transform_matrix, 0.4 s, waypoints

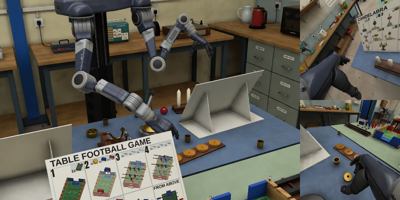R 631 -167 60, -8 47 -88, 99 15 -1, 49, tips 15 3 124, 15 90 125, 6 44 75, -10 41 66, -21 39 59. L 375 400 266, 0 0 -100, -88 -47 0, 96, tips 15 12 123, 21 -106 124, 4 -106 125, -13 -107 122, -28 -104 102. Base. Camera 1548 -1180 811, -66 64 -39, 71 71 -3
right matrix: -0.128 0.989 -0.078 0.631 0.869 0.150 0.471 -0.167 0.478 -0.007 -0.878 0.060; gripper: 0.049; thumb: 0.015 0.003 0.124; index: 0.015 0.090 0.125; middle: 0.006 0.044 0.075; ring: -0.010 0.041 0.066; little: -0.021 0.039 0.059
left matrix: 0.469 -0.883 -0.002 0.375 -0.883 -0.469 0.001 0.400 -0.001 0.001 -1.000 0.266; gripper: 0.096; thumb: 0.015 0.012 0.123; index: 0.021 -0.106 0.124; middle: 0.004 -0.106 0.125; ring: -0.013 -0.107 0.122; little: -0.028 -0.104 0.102
base: 0.000 0.000 0.000

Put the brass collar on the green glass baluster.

right matrix: -0.123 0.990 -0.072 0.634 0.871 0.142 0.470 -0.166 0.475 -0.005 -0.880 0.056; middle: 0.006 0.044 0.074; ring: -0.010 0.041 0.065
left matrix: 0.469 -0.883 -0.001 0.375 -0.883 -0.469 0.001 0.400 -0.001 0.001 -1.000 0.267
